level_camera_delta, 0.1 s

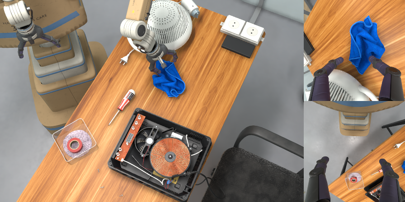R -487 1227 760, 0 100 0, 95 0 30, 126, tips 0 -74 146, 0 74 147. L 5 1398 777, 36 93 4, -81 34 -47, 65, tips 0 45 146, 0 -36 147. Camera 1488, -4 92 40, 100 4 0

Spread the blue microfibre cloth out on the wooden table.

R500500501500500500500 L501520501500501500483t500492500i500511500
